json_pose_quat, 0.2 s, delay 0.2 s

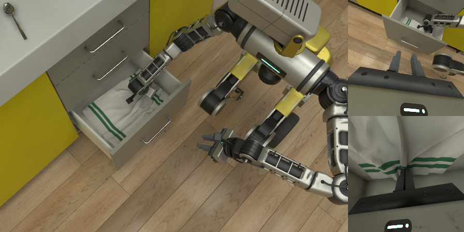R 238 -428 179, -48 -7 -88, 14 -99 0, 2. L 398 -12 560, 14 -70 -70, -98 -20 0, 28. Camera 829 137 1765, -33 -22 -92, -68 73 6
{"right": {"position": [0.238, -0.428, 0.179], "rotation": [0.018, 0.966, 0.069, -0.248], "gripper": 0.002}, "left": {"position": [0.398, -0.012, 0.560], "rotation": [0.244, 0.714, -0.584, 0.299], "gripper": 0.028}}

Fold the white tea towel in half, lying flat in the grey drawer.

{"right": {"position": [0.242, -0.447, 0.183], "rotation": [0.018, 0.968, 0.069, -0.242]}}
